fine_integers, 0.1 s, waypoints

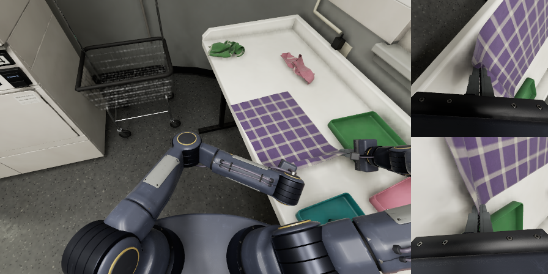R 425 -556 60, 56 9 -82, 82 7 57, 2. L 343 -278 59, 56 -25 -79, 67 -41 61, 2. Base. Head 0 56. Camera 43 -3 741, 56 0 -83, 0 -100 0
42458,-55576,6018,18004,19935,6614,197,34289,-27758,5912,22121,12761,5203,195,0,0,0,12,9792

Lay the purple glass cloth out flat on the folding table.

41958,-55577,5018,17998,19947,6606,0,34089,-27758,4912,22132,12757,5209,0,20,1,4,-143,9718
